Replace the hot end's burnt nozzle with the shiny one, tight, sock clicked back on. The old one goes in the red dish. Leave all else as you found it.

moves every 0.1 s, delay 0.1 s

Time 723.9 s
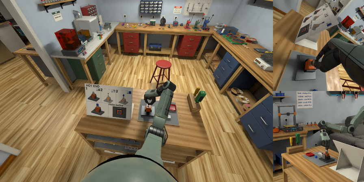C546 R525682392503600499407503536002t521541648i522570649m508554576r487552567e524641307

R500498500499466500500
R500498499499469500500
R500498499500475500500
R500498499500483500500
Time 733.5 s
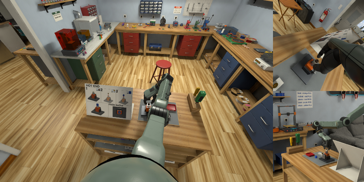C546 R525682392502600500402502482017t520531649i520581650m508552586r486549578e526622321

R500500500500515500500
R500501500500524500500m500500502
R500501499500529500500
R500500499500532500500m500500501
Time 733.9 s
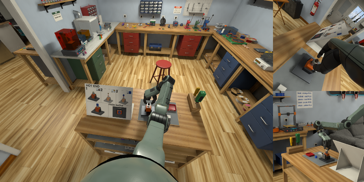C546 R525682392503600499401503515018t520531649i520582650m508552589r487549579e525634313

R500500500500534500500
R500501500500538500500
R499501499501540500500
R499501499501540500500
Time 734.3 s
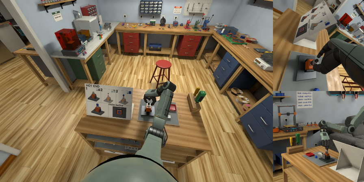C546 R525682392502600498425503566018t520531649i520582650m508552589r487549579e521648299

R500500500500540500500
R500500500500539499500
R500501500501538499500
R499501500501537499500
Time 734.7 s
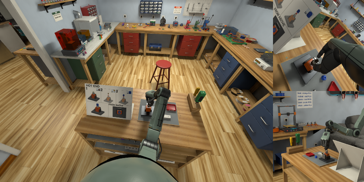C546 R526682392500600497477503597018t520531649i520582650m508552589r487549579e513658287

R499501500500536499500
R500501500500536499500
R500501500500535499500
R500501500499535499500
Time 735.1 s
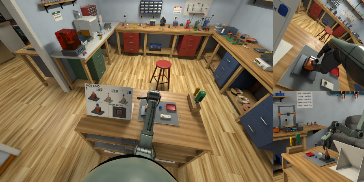C546 R526682392498600498532503595018t520531649i520582650m508552589r487549579e506661284

R500500500499536499500
R499500500499537499500
R499500500499534499500t500503500i500497500
R499500501499529498500
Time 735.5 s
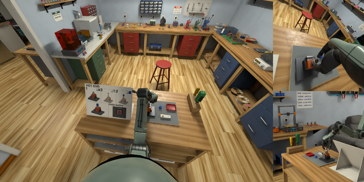C546 R526682391497600499576503564017t520531649i520582650m508552589r487549579e500658288

R500500501499519498500t500507499i500493499m500500497r500500498
R500500500499508499500t500501500i500499500m500500501r500500501
Rt500503499i500496499m500501500r499500500
Rt500498501i500502501m500500502r500500501
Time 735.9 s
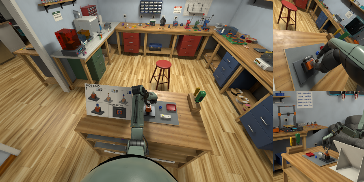C546 R526682391498600499587502550011t520535648i521578650m508552589r487548579e499657292

hold
Rt500501501i500499501
Rt500505500i501495500
Rt500506500i501493500
Rt500503500i500496500
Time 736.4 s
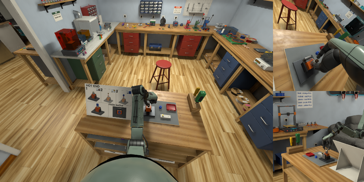C546 R526682391498600499587502550008t520537649i521575650m508552590r487549579e499657292

Rt500504499i500495499m500500499
Rt500501500i500498500m500501500
Rt500503499i501496499
Rt500507498i501492498m500500498r500500498
R500500500500494500500t501512496i502488496m500500496r500500496
R500500500500486500500
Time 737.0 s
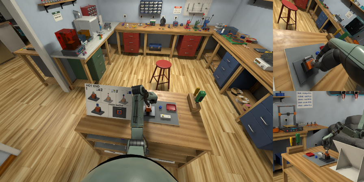C546 R526682391498600499586503551002t520541648i521571650m508553588r487549578e499657291

R500500500500477500500i502488496m500500496r500500496
R500500500500469501500t501511497m500500496r500500497
R500500500500465501500i502488496r500500497
R500500500501465500500m500500496r500501497
